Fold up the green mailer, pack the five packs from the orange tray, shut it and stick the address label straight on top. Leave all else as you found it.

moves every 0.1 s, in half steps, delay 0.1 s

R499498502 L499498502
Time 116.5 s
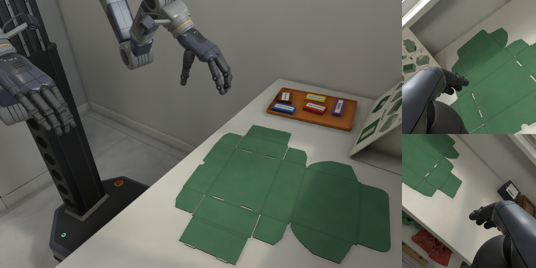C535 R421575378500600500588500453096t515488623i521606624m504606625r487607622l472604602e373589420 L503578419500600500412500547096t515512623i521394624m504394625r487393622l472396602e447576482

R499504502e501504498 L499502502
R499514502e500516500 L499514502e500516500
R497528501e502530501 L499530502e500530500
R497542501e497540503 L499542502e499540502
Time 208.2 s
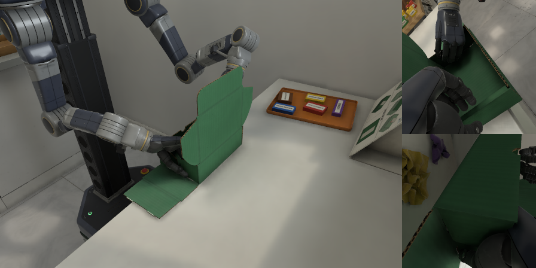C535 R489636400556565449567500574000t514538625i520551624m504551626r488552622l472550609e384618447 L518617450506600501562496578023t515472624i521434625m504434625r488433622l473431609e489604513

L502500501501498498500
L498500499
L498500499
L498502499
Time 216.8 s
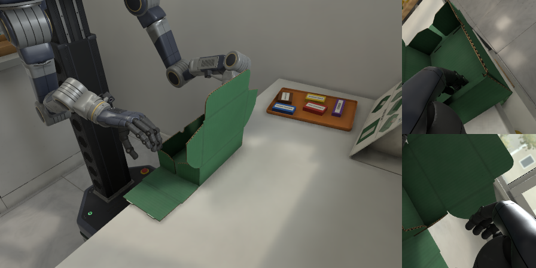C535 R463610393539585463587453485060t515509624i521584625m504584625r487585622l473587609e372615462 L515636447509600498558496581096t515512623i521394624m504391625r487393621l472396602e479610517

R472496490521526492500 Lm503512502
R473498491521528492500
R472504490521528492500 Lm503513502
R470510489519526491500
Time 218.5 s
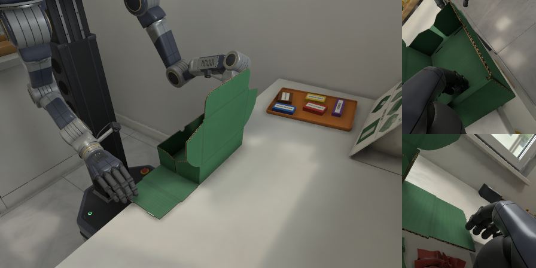C535 R449639385543583466554446436060t515509624i521584625m504584625r487585622l473587609e361607476 L515636447508600498558496581096t515512623i521394624m505395626r487393621l472396602e480610517

R501496503 Lm500507502
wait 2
Lm500507502
Lm500506502
hold
R500500500
hold
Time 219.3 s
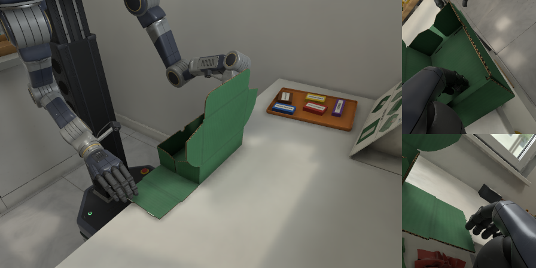C535 R450639385543583465554446436060t515509624i521584625m504584625r487585622l473587609e361607476 L515636447508600498559496581096t515512623i521394624m504394625r487393621l472396602e480610517

Lm500505501
hold
hold
Lm500505502
hold
hold
Lm500504502
hold
hold
hold
hold
hold
hold
hold
hold
Lm500504502
hold
hold
Lm499503502
hold
hold
hold
Lm500503502
hold
hold
hold
hold
hold
hold
hold
Lm500502501
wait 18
Lm499502501
hold
hold
hold
hold
hold
hold
Lm500502502
hold
hold
hold
R515500485
R530500471
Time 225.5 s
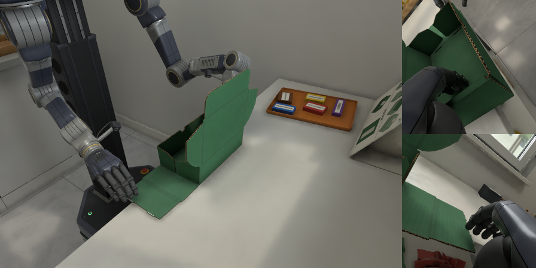C535 R450639385543583465554446436060t515509624i521584625m504584625r487585622l473587609e363608475 L515636447508600498559496581096t515512623i521394624m504394625r487393621l472396602e480610517

R534498467501500498500
R528494471503500497500
R515476480510504491500
R504458491515506485500
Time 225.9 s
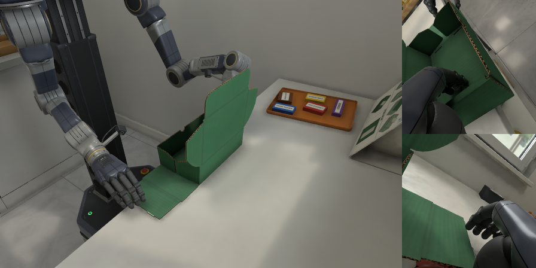C535 R456638378544583467553446435061t515509624i521584625m504584625r487585622l473587609e369612470 L515636447508600498559496581096t515512623i521394624m504393625r487393621l472396602e480610517

R499452497518508479500
R501450503520508478500
R503450508523508477500
R507450514523508477500t500502501 Lm501502501
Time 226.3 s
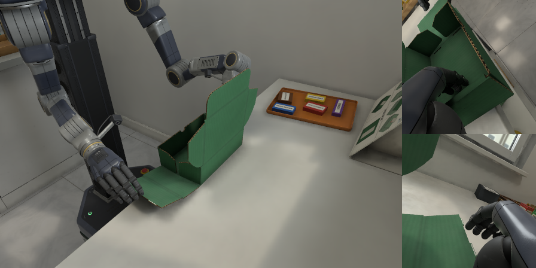C535 R457627379555580476541449424061t515508624i521584625m504584625r487585622l473587609e371612471 L515636447508600498558496581096t515512623i521394624m503393625r487393621l472396602e480610517

R519452528515504485500
R531454539t501503501
R539462547499496502500
R543470551493492506500
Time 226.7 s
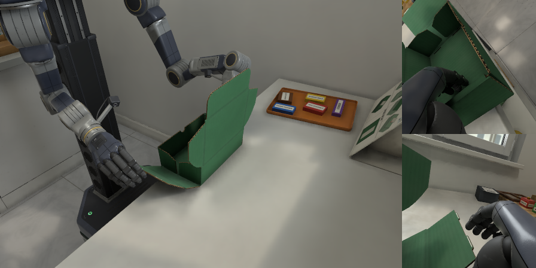C535 R461618384562576481534452419060t513509625i521584625m504584625r487585622l473587609e372612473 L515636447509600499558496581096t515512623i521394624m504393625r487393621l472396602e480610517

R542478548490486509500t503502500
R538484542487480510500
R533492536487472510500
R526498531488468508500t502499499 Lm501503502
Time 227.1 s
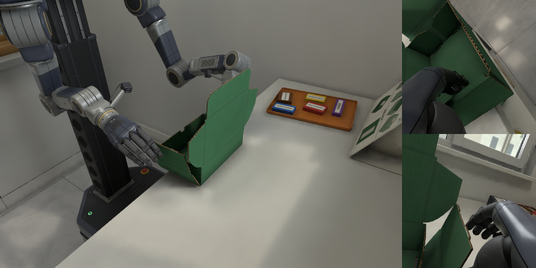C535 R471613395559579483548449428058t515511625i521584625m504584625r487585622l473587609e372613469 L515636447509600499558496581096t515512623i521394624m504393625r487393621l472396602e480610517

R525500528488466508500
R524500525490466509500
R517502520491466505500t502497500
R510502513492466503500
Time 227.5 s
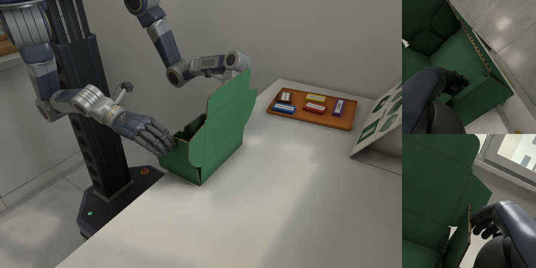C535 R476613401557582491567447447058t515511624i521585625m504584625r487585622l473587609e373615462 L516636447509600498558496581096t515512623i521394624m504393625r487393621l472396602e480610517

R506502507492464503500t500498500 Lm501503502
R504500506495464502500
R502500505495464502500t498500500i501499500
R502500505495464502500
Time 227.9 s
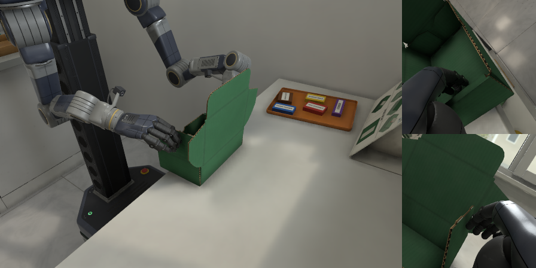C535 R477613403556583502579447470061t516509624i520585625m504584625r487585622l473587609e378617456 L516636447508600498558496581096t515512623i521394624m504393625r487393621l472396602e480610517

R504500506493464501500i501498500
R506502507493464501500
R506504507495464502500i502499500
R506508507495464502500i502499500
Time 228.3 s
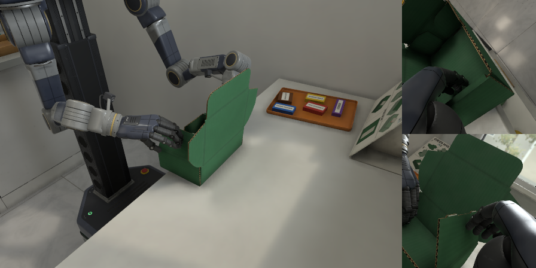C535 R478613404554583512584446495060t515509624i520584625m504584625r487585622l473587609e384618447 L515636447509600498558496581096t515512623i521394624m504394625r487393621l472396602e480610517

R507510505493464501500
R508510506493464501500
R508510506493464501500
R507512505493464501500
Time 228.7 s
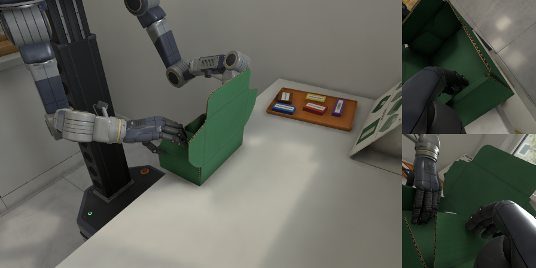C535 R479615406548585522583447520060t515509624i522584625m504584625r487585622l473587609e391617438 L516636447509600498558496581096t515512623i521394624m504393625r487393621l472396602e479610517

R507514503494464499500 Lm501503501
R507516503494464499500
R509518504494464499500
R508518506494464499500
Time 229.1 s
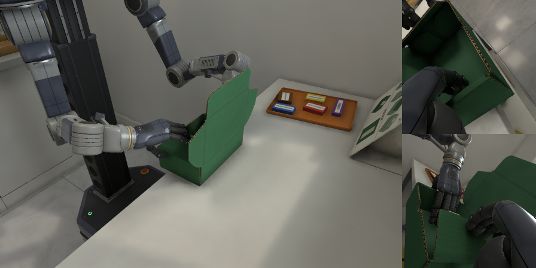C535 R481618407542586530573448544060t515509624i522584625m504584625r487585622l473587609e397615429 L516636447509600498558496581096t515512623i521394624m504393625r487393621l472396602e479610517

R507520505494464499500i500499500
R507518505494466498500
R505512504496480498500i499501500
Lm501503502
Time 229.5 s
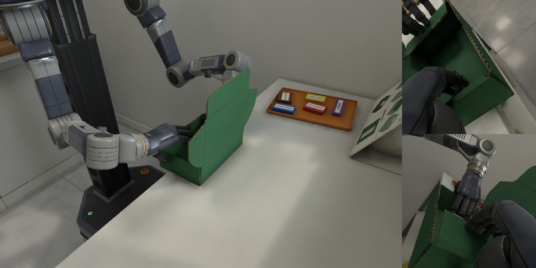C535 R482622408535586536560450562060t515509624i522583625m504585625r487585622l473587609e401613422 L515636447509600498558496581096t515512623i521394624m504393625r487393621l472396602e479610517

hold
Rm500500501
hold
hold
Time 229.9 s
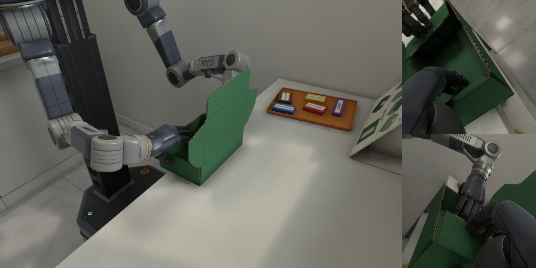C535 R482622408534586537558450564060t515509624i521584625m504585625r487585622l473587609e401612422 L516636447509600498558496581096t515512623i521394624m504393625r487393621l472396602e479610517

hold
hold
Rm500499500
hold
Lm501504502
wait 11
Rm499499499
hold
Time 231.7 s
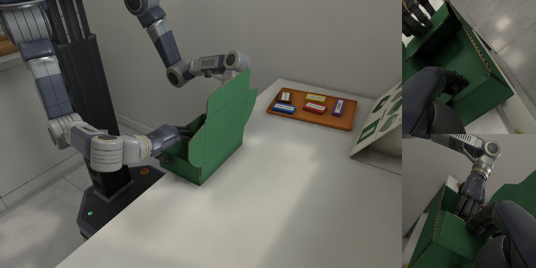C535 R482622408534586537558450564060t515509624i521584625m504585625r487585622l473587609e401612422 L515636447509600498558496581096t515512623i521394624m504393625r487393621l472396602e479610517

hold
Rm500499500
R500502500499498502500t500505500i500496500m500496500r500496500l500496500
R503508497489496511500t500506500i500495500r500495500l500495500
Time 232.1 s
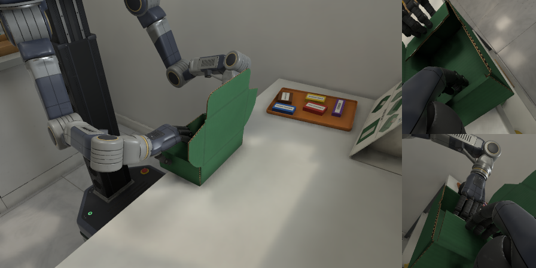C535 R482622408534587537558450564060t515509624i521584625m503585625r487585622l473587609e402612421 L515636447509600498558496581096t515512623i521394624m504393625r487393621l472396602e479610517

R507514494479494519500i500495500m501495500r500495500
R509516495474492521500t500499500i500495500m501495500r500495500l500496500
R508518497473492523500t500505500i500497500m500499500l500497500e513488475
R506518502473494523500t500506500i500497500
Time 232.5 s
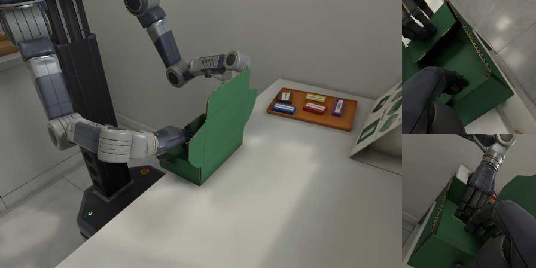C535 R483626406520595524560468573051t515513624i521579625m504580625r487578622l473581609e405610417 L515636447509600498558496581096t515512623i521394624m504393625r487393621l472396602e479610517

R505518504472494521500 Lm501504501
R504516506472494521500t500506500i500496500m500498501r500497500l500497500
R504516506474494519500t500505499m500497500r500496500l500496500
R503510503484496513500i500496500
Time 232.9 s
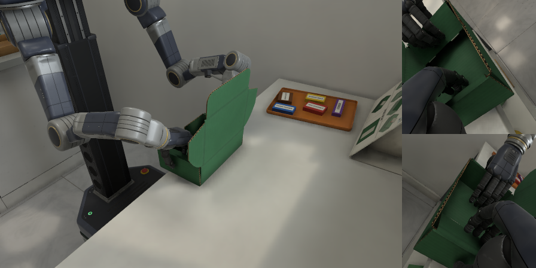C535 R483629406504600505560494580044t515520624i521577625m504580625r487576622l473578609e408608414 L515636447508600498558496581096t515512623i521394624m504393625r487393621l472396602e479611517

Rt500505500i500496500m500497500r500497500l499497500
Rt500506500i500496500m500497500
Rt500507499i500496499m500497500r500498500l500498500
Rt500509498i500494499m500497499r500497500l500497500 Lm501504502
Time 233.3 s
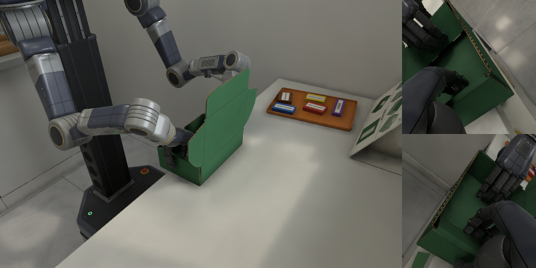C535 R484630406500600500559500581039t515521624i521575625m504577625r487573622l472575609e408607414 L515636447509600499558496581096t515512623i521394624m504394625r487393621l472396602e479611517

R498504499500498500500t501511498i500493499m500497500
R494508493500496500500t501512498m500497500r500498499
R489512489500494500500t501512498i499494499r500497499l500499500
R488514486500494500500t500512498i499492499m500497500l500498500
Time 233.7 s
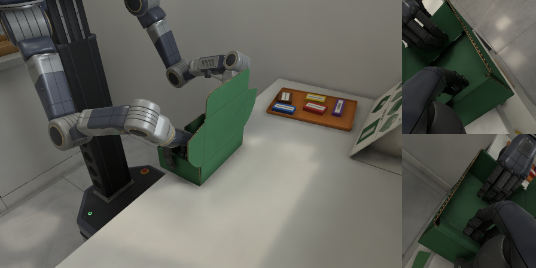C535 R483631405500600499557501582031t516526623i521572625m504573625r487570621l472572609e408607413 L515636447509600499558496581096t515512623i521394624m504393625r487393621l472396602e479611517

R492512488500494500500t500510498i500490498m500496499l500497500
R494506493t500508498i500490498m500495499l500497500
Rt500508498i500487497m500495499r500498500l500497500 Lm501505502
R497502497500500500500i500486497
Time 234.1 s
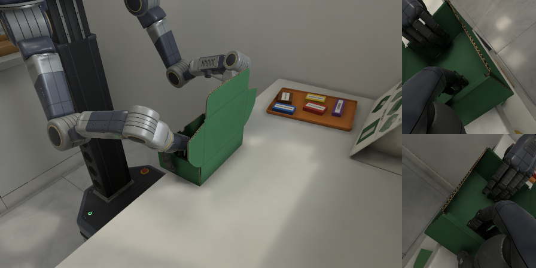C535 R482633403500600500555500584021t516534622i521570625m504570624r487569621l472569609e408607413 L516636447509600498558496581096t515512623i521394624m504393625r487393621l472396602e479611517

Rt500510497i500486497l500498500
Rt500512496i500485497m500495499r500498500l500498500
Rt500513496i499485496
Rt500514496i499484496
R497504497t500515495m501495499r501497499 Lm501506503
Rt500516494i500483495
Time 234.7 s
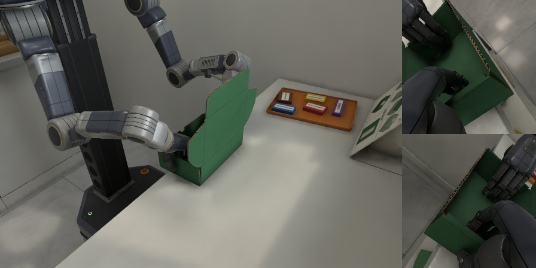C535 R482633403500600500555500584019t516534623i521568625m504569625r487567621l472566609e408607413 L516636447508600498558496581096t515512623i521394624m504393625r487393621l472396602e479611517

Rt501517494i500482495m500494498
Rt501518493m500494498
hold
Rt501520492i499481494m500494498
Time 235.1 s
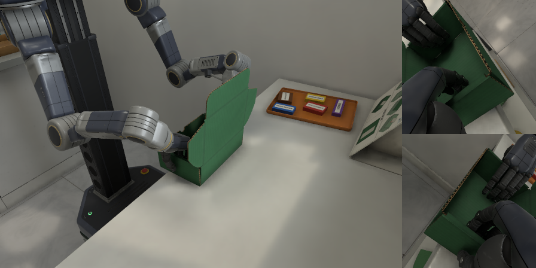C535 R482633403501600500555499584019t516534623i521568625m504568625r488566621l472566609e408607413 L515636447508600498558497581096t515512623i521394624m504393626r487393621l472396602e480611517

hold
Rt501521491i499480493m500493497 Lm501506501
Rt501522490i499479493r500497499
hold
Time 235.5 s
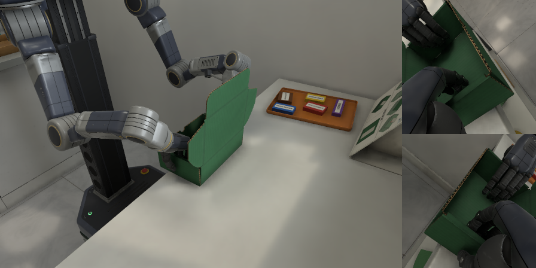C535 R482633403501600500555499584018t516535622i521568625m504568624r488566621l472566609e408607413 L515636447508600498558497581096t515512623i521394624m504393626r487393621l472396602e479611517

L498514504508500497500
Rt501524490i500478493m501492498l500498500
hold
Lm501505502
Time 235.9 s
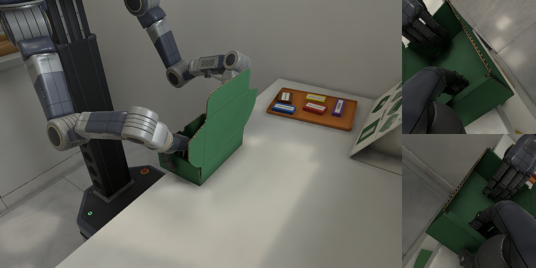C535 R481633403500600500555500584013t515537622i521564624m504565624r488564620l473565609e408607413 L515636447509600498558496581096t515512623i521394624m504394625r487393621l472396602e479611517

Rt502523490m500494498r500499500l500498500
hold
Rt502521491i499485494m500496499l500497500
Rr500499500 Lm501504502
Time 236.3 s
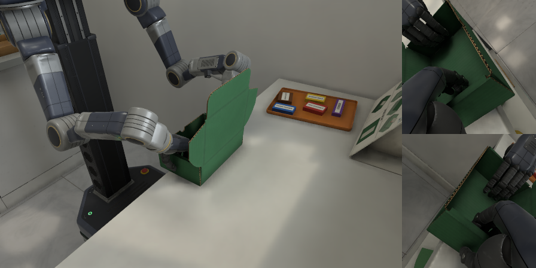C535 R481633403500600500555500584004t515540621i521559623m504560623r488563620l473562609e408607413 L515636447509600498558496581096t515512623i521394624m504395625r487393621l472396602e479611517

Rm500496499l500498500
Ri499484495m500495499l500498500 Lm501503502
hold
Rt502522490i499483494m500494498r500499500
hold
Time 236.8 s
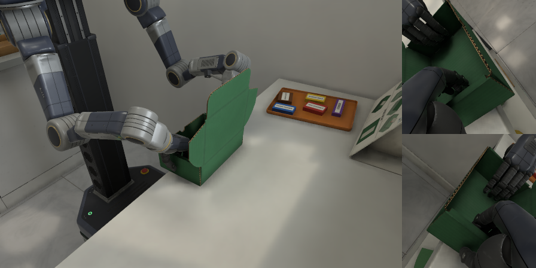C535 R481633403500600500555500584004t515540622i520558624m504559623r488561620l473560609e408607413 L516636447509600498558496581096t515512623i521394624m504394625r487393621l472396602e479611517

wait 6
Rt502523490i500483493m500494497r500499500l500499500 Lm500503501
hold
R516502503 L509510504
R535502504 L522506505
R547502507 L536506507
R549502508 L544508508
